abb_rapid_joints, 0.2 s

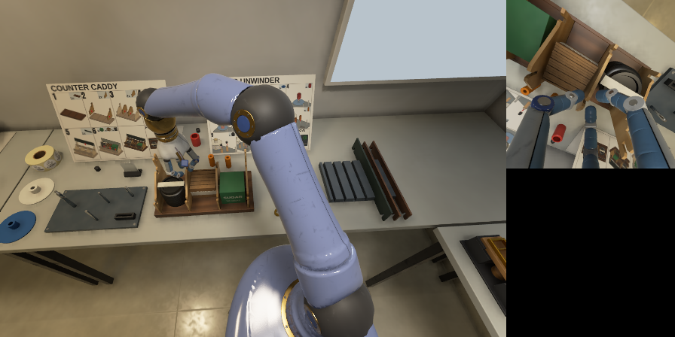R joints -23 44 29 77 -23 67 -36, 475 348 145, -2 -5 -100, -2 100 -5, 20, tips 0 -19 146, 15 9 146, -15 9 146. Torso joints 487. Base. Camera 14 148 743, 60 -3 -80, -5 -100 0
MoveAbsJ [-23.1,44.4,29.2,76.7,-23.2,67.4,-35.9], vmax, fine, tool0;
g_MoveTo 19.7;
Set_thumb [0.0,-19.0,146.3];
Set_index [15.0,8.6,146.5];
Set_middle [-14.9,8.8,146.3];
Set_torso [486.6];
Set_base [0.0,0.0,0.0];

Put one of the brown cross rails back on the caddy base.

MoveAbsJ [-19.5,39.7,30.2,79.3,-21.5,69.4,-38.6], vmax, fine, tool0;
g_MoveTo 24.5;
Set_thumb [0.0,-20.1,146.2];
Set_index [17.2,9.7,146.1];
Set_middle [-17.1,9.7,145.9];
Set_base [-0.2,0.0,0.0];
